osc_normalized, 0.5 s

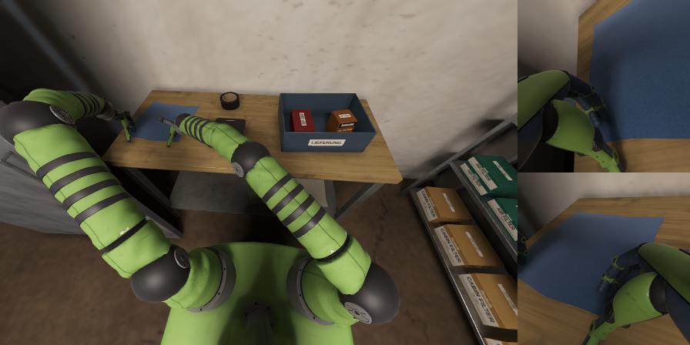R 631 493 22, -14 61 -78, 99 13 -7, 62, tips 15 2 145, 23 79 144, 6 79 144. L 651 715 20, -13 15 -98, -96 -28 8, 62, tips 15 -2 145, 23 -79 144, 6 -79 144. Camera 44 8 647, 56 4 -83, 7 -100 0

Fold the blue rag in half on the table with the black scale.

[-0.167, -0.160, -0.008, -0.110, -0.011, 0.178, 0.23, -0.003, 0.048, 0.009, -0.003, -0.033, -0.003, 0.000, -0.023, -0.006, -0.191, -0.137, -0.006, -0.014, 0.015, 0.029, 0.05, -0.001, -0.033, 0.005, -0.005, 0.023, -0.001, 0.000, 0.014, 0.000]
